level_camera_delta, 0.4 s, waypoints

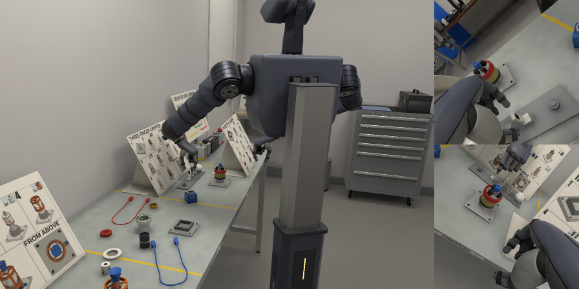R 230 507 1602, 0 100 1, -95 -1 30, 16, tips 15 25 124, 15 69 126, 7 43 74, -10 40 66, -21 39 60. L -125 555 1594, 0 100 0, -96 0 28, 19, tips 15 -23 124, 16 -71 126, 6 -43 74, -10 -40 66, -22 -39 60. Base. Camera 632, 1 26 96, 100 -2 0

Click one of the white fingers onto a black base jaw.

R500500500t500501500i500499499m500500500r500500500l501500499 L500519501500500500499t500500500i500500500m500500500r500500500l500500500 B500500500
